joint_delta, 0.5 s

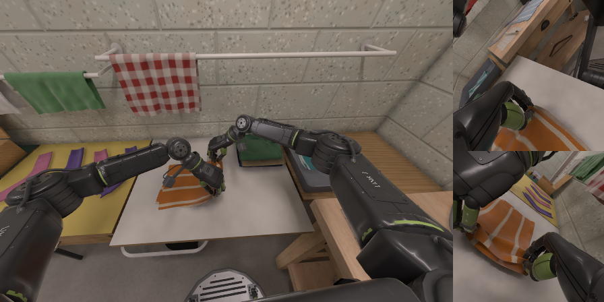R joints 76 23 -89 62 114 -52 -55, 571 -33 63, 1 7 -100, 15 99 7, 0, tips 17 43 122, 21 57 125, 4 54 124, -13 52 121, -28 54 110. L joints 71 27 -84 94 101 -64 -56, 408 0 65, 4 1 -100, 40 92 2, 0, tips 16 -43 122, 20 -58 125, 4 -58 125, -13 -53 122, -28 -56 109. Torso joints 435. Base. Head -8 45. Camera 105 -11 587, 70 -10 -71, -14 -99 0

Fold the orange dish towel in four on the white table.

R551508483529507483541500t501512495i499490496m500498499r500500500l500500500 L534505518515528478537500t501489495i500509497m500504498r500500500l500500500 E499500
